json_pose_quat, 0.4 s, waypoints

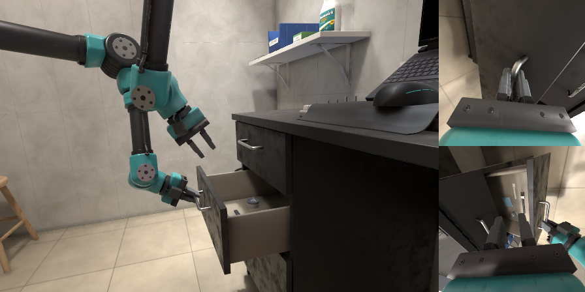R 596 -52 301, 50 -20 -84, -78 32 -53, 26. L 637 106 103, 80 -33 -50, 47 -18 86, 10. Camera 273 -581 428, 56 80 -20, 81 -58 -6
{"right": {"position": [0.596, -0.052, 0.301], "rotation": [0.156, -0.535, 0.798, -0.231], "gripper": 0.026}, "left": {"position": [0.637, 0.106, 0.103], "rotation": [0.416, 0.718, 0.485, 0.276], "gripper": 0.010}}

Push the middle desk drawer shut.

{"left": {"position": [0.746, 0.063, 0.102], "rotation": [0.415, 0.720, 0.482, 0.278], "gripper": 0.000}}
